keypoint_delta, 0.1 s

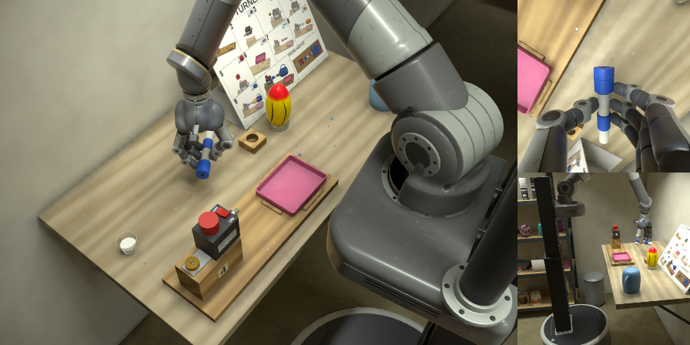R -160 945 854, -1 100 -4, -99 0 11, 15, tips 0 -19 173, 30 22 177, 0 19 176, -30 22 177. Base. Camera 1056, -2 77 64, 100 3 0

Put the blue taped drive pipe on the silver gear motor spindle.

R500465500486499502516500499t500518492i500486496m500492497r500488496 B500500500
